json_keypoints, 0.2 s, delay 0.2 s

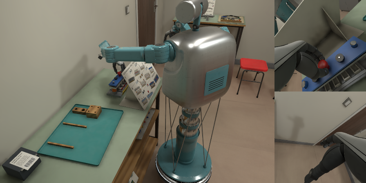R 515 -181 242, 0 0 -100, 100 0 0, 96, tips 15 -12 123, 21 106 124, 4 106 125. L 469 315 136, 1 -1 -100, 77 64 0, 24, tips 16 -27 124, 24 -66 125, 6 -66 125. Base. Camera -796 865 898, 72 -40 -57, -50 -86 -3
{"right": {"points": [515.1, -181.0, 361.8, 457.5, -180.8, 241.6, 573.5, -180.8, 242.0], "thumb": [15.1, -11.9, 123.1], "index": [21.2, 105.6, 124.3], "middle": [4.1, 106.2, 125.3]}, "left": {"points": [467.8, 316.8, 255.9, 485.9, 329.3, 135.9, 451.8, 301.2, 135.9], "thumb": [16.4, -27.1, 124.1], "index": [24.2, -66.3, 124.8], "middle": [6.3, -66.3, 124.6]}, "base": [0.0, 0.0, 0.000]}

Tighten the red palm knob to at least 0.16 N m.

{"right": {"points": [514.9, -181.2, 362.0, 457.3, -180.9, 241.8, 573.3, -180.8, 242.2]}, "left": {"points": [468.2, 315.2, 256.2, 482.5, 312.8, 136.2, 453.6, 316.7, 136.2], "thumb": [15.5, -36.9, 122.0], "index": [23.1, -62.5, 124.1], "middle": [6.3, -62.9, 123.8]}}
